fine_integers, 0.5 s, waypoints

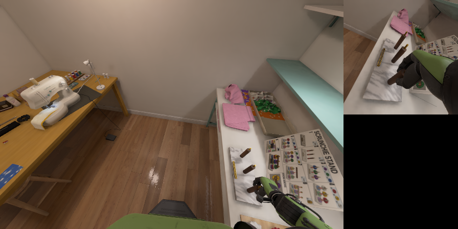R 282 -432 866, 0 0 -100, 92 -39 0, 15, tips 14 33 123, 23 63 124, 5 62 124, -10 40 63. Base. Head 5 48. Camera 128 6 1582, 67 6 -74, 9 -100 0
28169,-43224,86607,-26114,-17388,32,1508,1439,3253,12321,2324,6300,12428,526,6221,12420,-996,4033,6343,0,0,0,860,8373

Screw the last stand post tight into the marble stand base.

28169,-43260,86725,-28890,-12284,-26,86,1761,4935,11739,2179,5483,12251,569,5417,12148,-995,4039,5848,4,-1,2,868,8401
